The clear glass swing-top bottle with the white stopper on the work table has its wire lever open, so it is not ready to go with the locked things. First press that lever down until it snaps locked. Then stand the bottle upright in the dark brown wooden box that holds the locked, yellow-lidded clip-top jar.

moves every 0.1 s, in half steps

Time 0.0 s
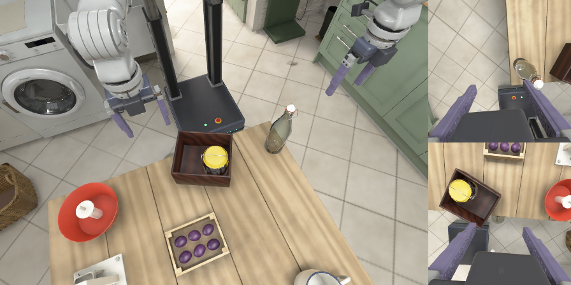C561 R461609324500600500407500464080e457546349 L586609351500600500407500464080e576546375

R501498502 L501498502500500500474
R494498500497502499500 L498498501497500499500
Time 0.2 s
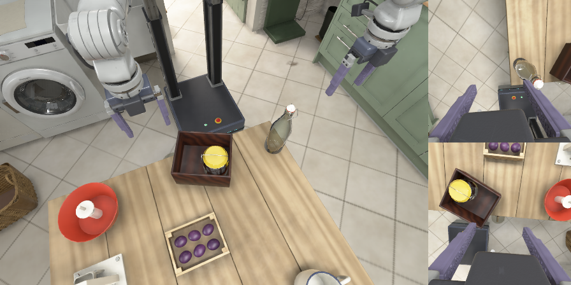C561 R461609324500600500407500464080e458546349 L586609351500600500407500464079e577546375

R487498498493506498500 L494498502490502497500
R473496496486510496500 L488496502484504495500
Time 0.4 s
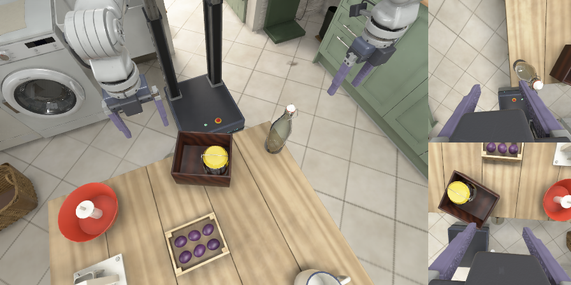C561 R459609323501600497406500466080e456546349 L585609351501600496406500465061e576546376

R464494493481514494500 L484492501478506493500
R453490491476518491500 L480488498473508490500
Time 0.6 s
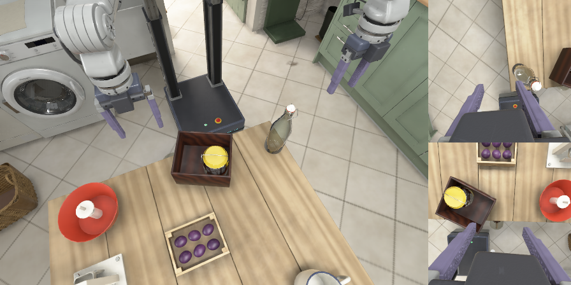C561 R456609322502600492405500470080e453546352 L584609351503600491406500466054e573546381

R446488489472522493500 L477484500469510489500
R443484488470522493500 L473480501465512489500
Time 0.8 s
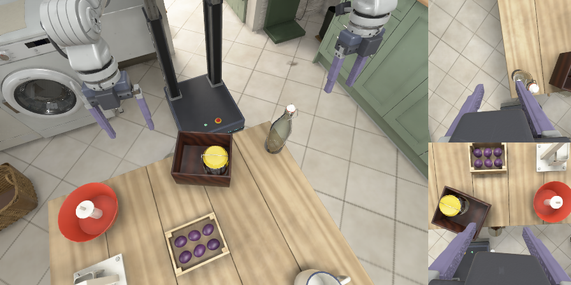C561 R451608321504598483403500477080e447546357 L582608351506598481405500469054e569546387

R442480486469522496500 L472474499465512489500
R442478486469522496500 L470472500465514491500
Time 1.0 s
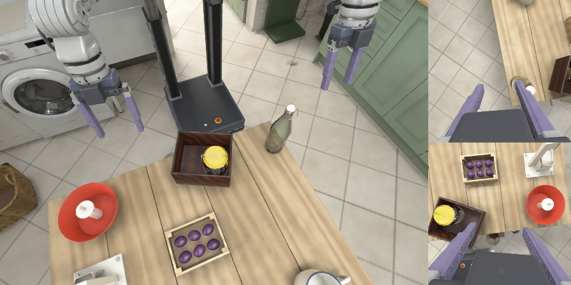C561 R444606319504595470401500486080e442546362 L578605351509594466403500474054e565546394

R440474486470524498500 L470468500466514493500
R443474488470522498500 L468464500466516495500
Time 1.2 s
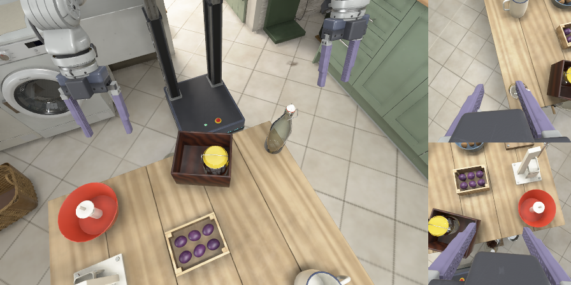C561 R438604318502592460400500494080e438546367 L575602350510589455402500479054e562546401

R450472490472520499500 L466462501466518495500
R459476491479516501500 L463460502466520495500
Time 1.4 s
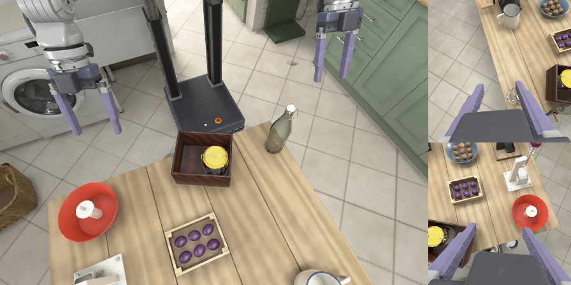C561 R433602317500588452400500500080e435546371 L572599350508583445401500485054e559546407

R468480494484512501500 L461456503469520496500
R477484495488508502500 L459456503470522498500
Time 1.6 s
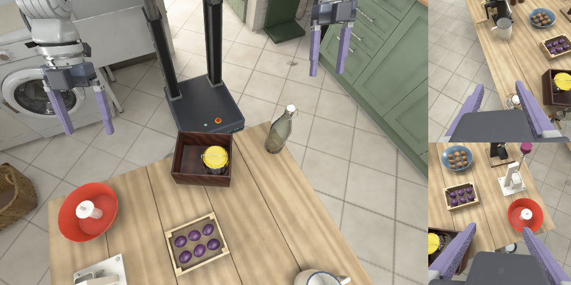C561 R431600316498586449400500503080e433546373 L569596351506578438400500491054e557546413

R485488499492506501500 L459456503472524499500
R491492499 L460460505475526500500
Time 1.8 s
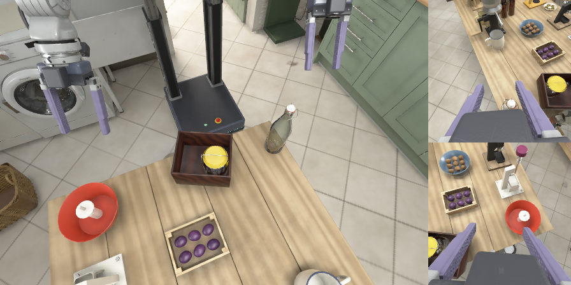C561 R429599316497584446400500506080e433546374 L563591351500571429400500501054e555546418

L461466505479524501500
L466472505484522501500
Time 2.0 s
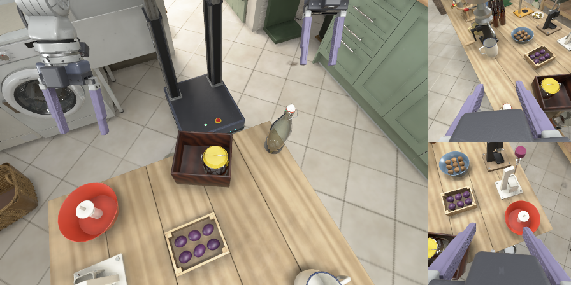C561 R429599315497584446400500506080e432546374 L560588351494566425400500509054e555546421

R501498502500500500500 L472478503488518502500
L480486503492514503500
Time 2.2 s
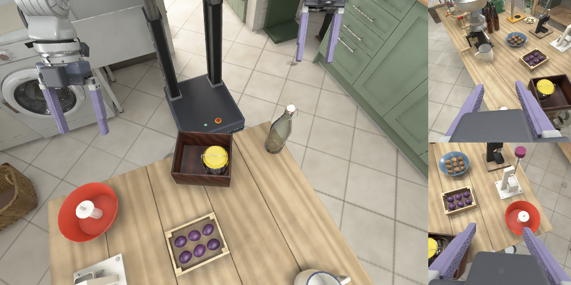C561 R429599315497584446400500506080e432546374 L557586352489563423401500514054e555546423

L486490503494508502500
L494494502498504501500
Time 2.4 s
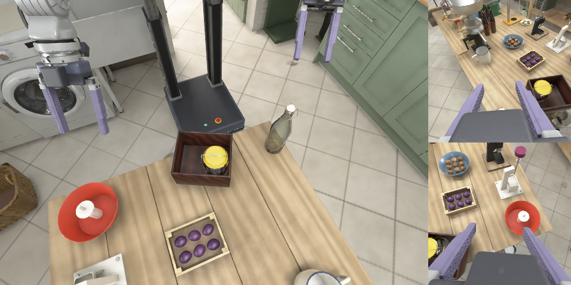C561 R429599316497584446400500506080e432546374 L556585352487562423401500516054e556546423

L499496503498502501500
hold
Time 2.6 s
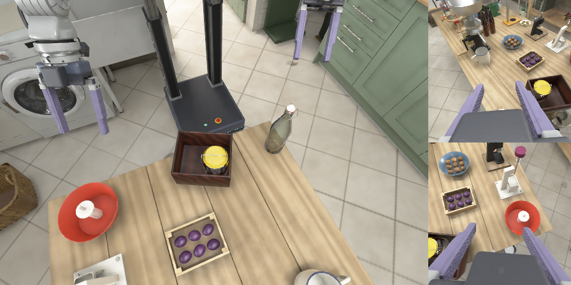C561 R429599316497584446400500506080e432546374 L556585352486562423402500517054e556546424

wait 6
R501498502 L501500502
R501504502e501508502 L501506502e500508500
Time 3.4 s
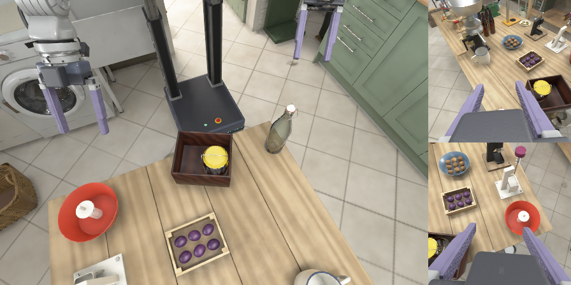C561 R429599316497584446400500506080e432546374 L556585352486562423402500517054e556546424

R501516502e501520502 L501518502e500520500
R501532502e501536502 L501532502e500536500
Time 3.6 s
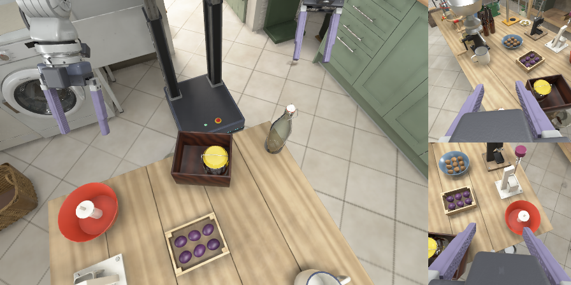C561 R429600316497584446400500506080e432548375 L556586352486562423402500517054e556548424

R501544502e499544498 L501546502e499544498
R500556500e500548494 L500556500e499548496
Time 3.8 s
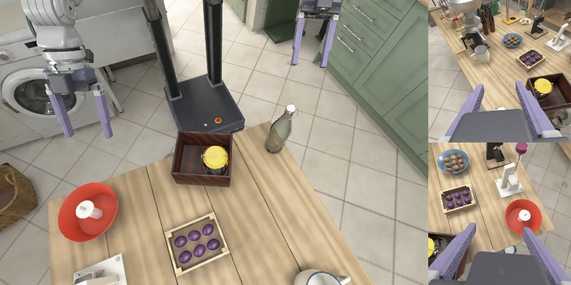C561 R429605316497584446400500506080e432552375 L556591352486562423402500517054e556552424

R500560500e499550490 L500562500e499550492
R500556500498500501500e500548494 L500558500e499548496
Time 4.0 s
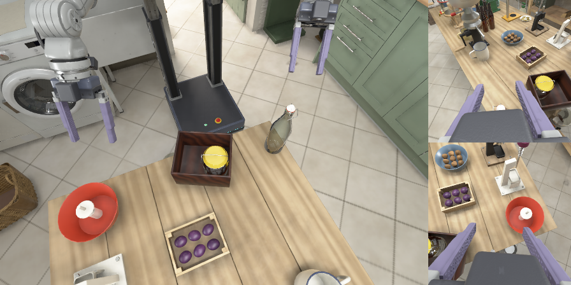C561 R429609316497585447400500506080e432557374 L556595352486562423401500517054e556557423

R501556502e499548498 L501556502e499548498
R501552502e500548500 L501552502e500548500
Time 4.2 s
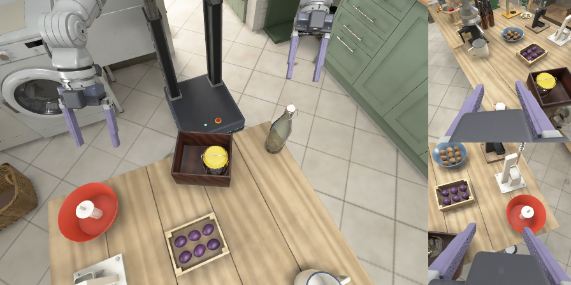C561 R429614316497585447400500506080e432562374 L556600352487563424401500517054e556562423

R501554502e499548498 L501554502e500548500
R501556502e499550498 L501554502e499550498
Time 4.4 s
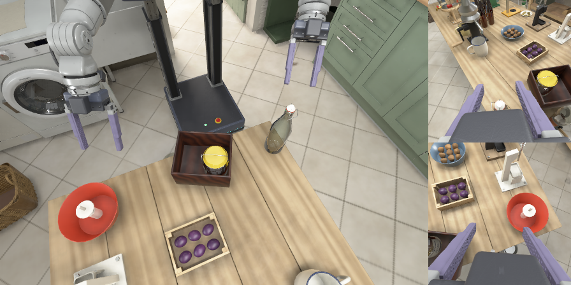C561 R429620316497585447400500506080e432567374 L556607352487563424402500517054e556567423

R501556502e499550498 L501554502e499550498
R500554500e499548498 L501552502e500548500
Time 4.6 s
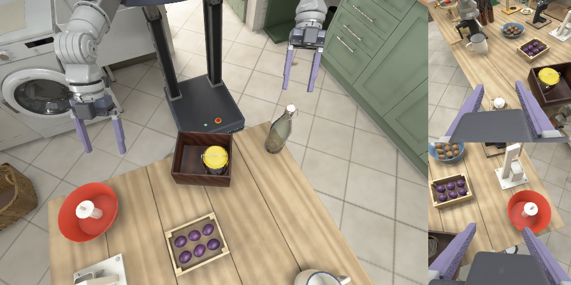C561 R429625316497585447400500506080e432572374 L556612352487563424401500517054e556572423

R500556500e499548498 L501554502e499548498
R500554500e499548498 L501552502e499548498
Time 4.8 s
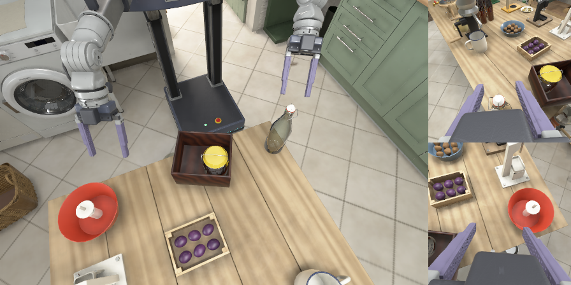C561 R429630316497585447400500506080e432577374 L556617352487563424402500517054e556577423

R501550502e501548502 L500548500e500548500
R501540502e501548508 L500538500e499548504
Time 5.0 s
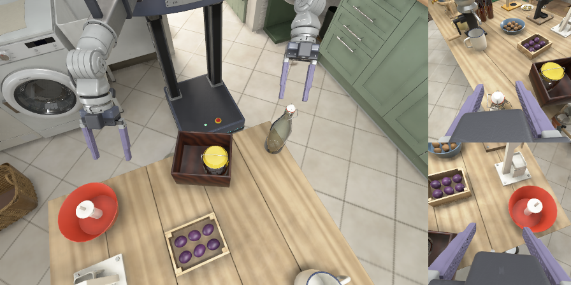C561 R429634316497585447400500506080e432582374 L556620352487563423402500517054e556582423

R501526502e500532506 L501526502e501532504
hold
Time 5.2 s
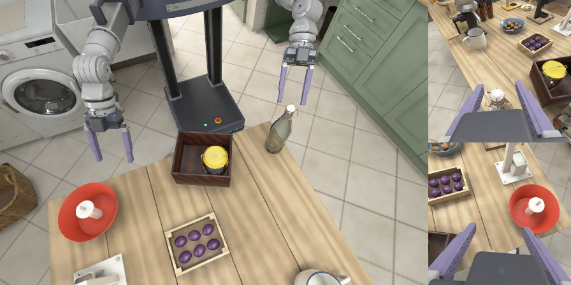C561 R429638316497584446400500506080e432586375 L556624352486562423402500517054e556586424

hold
hold
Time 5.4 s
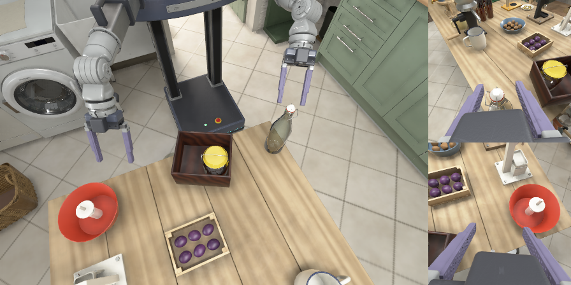C561 R429639316497584446400500506080e432586375 L556625352486562422402500517054e556586424

hold
L499512498508500499500
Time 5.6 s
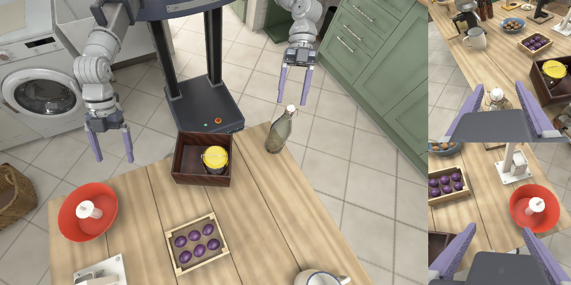C561 R429639316497584446400500506080e432586375 L556625352486562422402500517054e556586424

L501524497516500497500
L501534497521500495500
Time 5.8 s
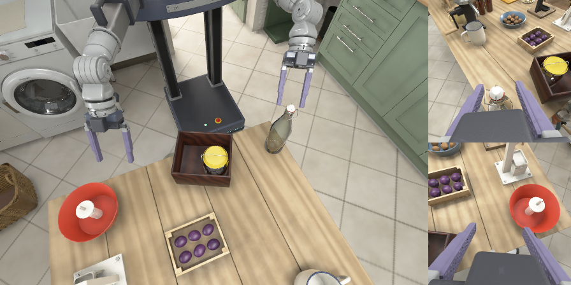C561 R429639316497584446400500506080e432586375 L556627352487565425402500517054e556586422

L502534499521500495500
L502532499522500497500
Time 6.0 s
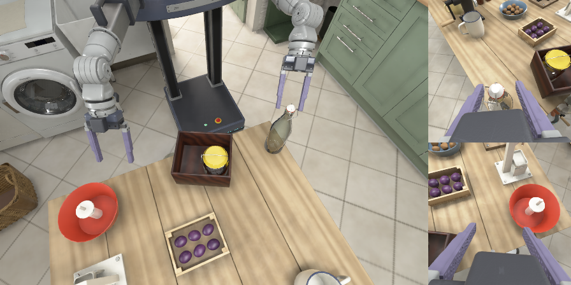C561 R429639316497584446400500506080e432586375 L556631351488572432402500517054e555586419

L506528500520500497500
L508526499518500496500
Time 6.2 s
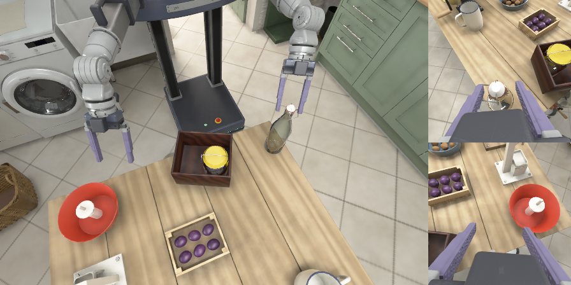C561 R429639316497584446400500506080e432586375 L556633351489576436402500517054e556586415

L508524499520500495500
L508524497520500495500
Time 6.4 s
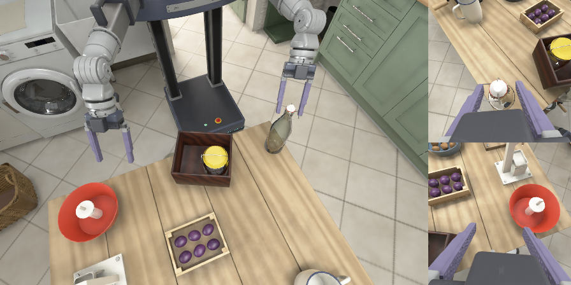C561 R429639316497584446400500506080e432586375 L557637351490581442402500517054e556586412

L504526499522500497500
L500524500522500497500
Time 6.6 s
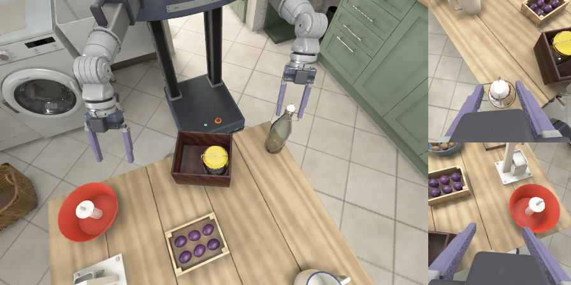C561 R429639316497584446400500506080e432586375 L558639351491584446402500517054e556586408

L496522501522500497500
L496518501520500495500
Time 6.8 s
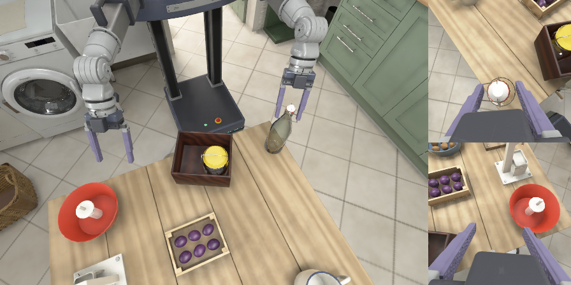C561 R429639316497584446400500506080e432586375 L557642351492589454402500517054e555586404

L496514501516500497500
L496508501510500499500
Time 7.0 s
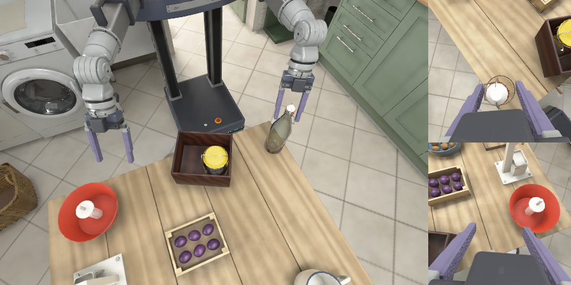C561 R429639316497584446400500506080e432586375 L557643351493590458402500517054e554586401

hold
L501490502492500503500
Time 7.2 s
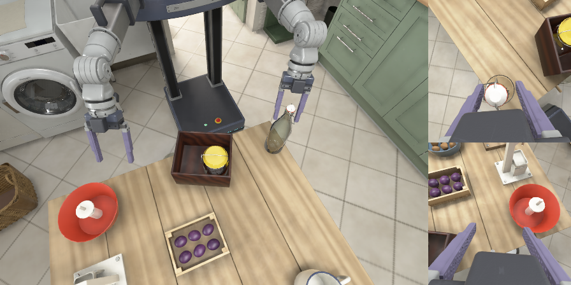C561 R429639316497584446400500506080e432586375 L557643351493591460402500517054e554586400

L503478503480500505500
L506470504474500505500
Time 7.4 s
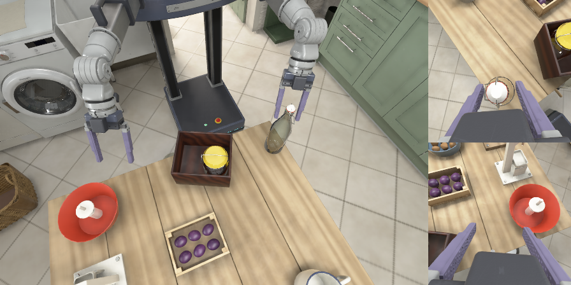C561 R429639316497584446400500506080e432586375 L557641351491588453402500517054e555586403

L506470504476500504500
L503480503484500503500
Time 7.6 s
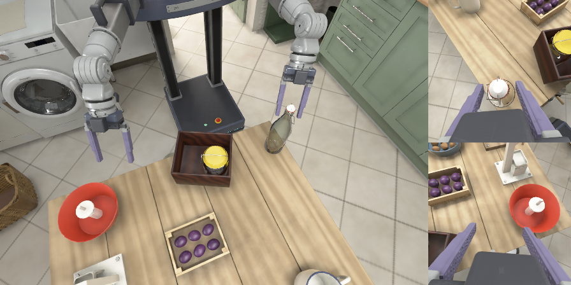C561 R429639316497584446400500506080e432586375 L558639351491584446402500517054e556586408

hold
hold
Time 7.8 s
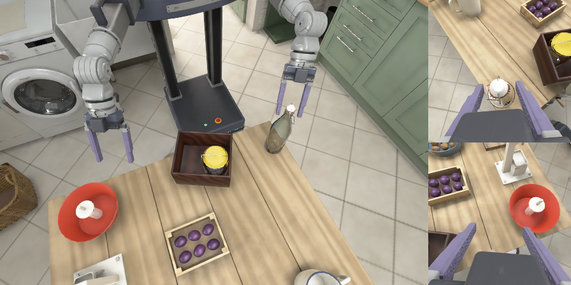C561 R429639316497584446400500506080e432586375 L558638351490583445402500517054e556586410

hold
L501498502500500500460
L501498502500500500460
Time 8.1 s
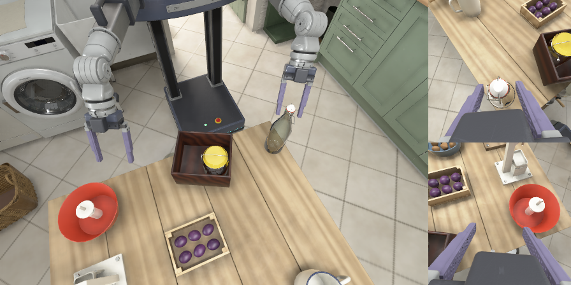C561 R429639316497584446400500506080e432586375 L558638351490583445402500517054e556586410

L501498502500500500460
L501498502500500500460
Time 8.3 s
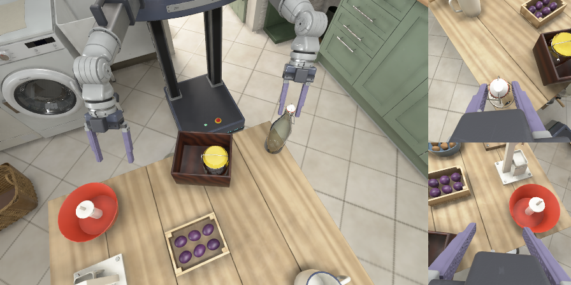C561 R429639316497584446400500506080e432586375 L558638351490583445402500517036e556586410

L501498502500500500460
hold
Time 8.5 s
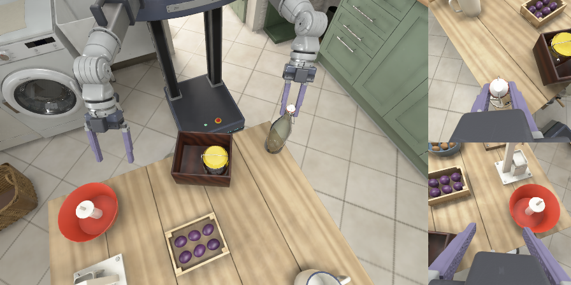C561 R429639316497584446400500506080e432586375 L558638351490583445402500517029e556586410

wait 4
R501494502 L500496500
R501486502e500488500 L500486500e498488501
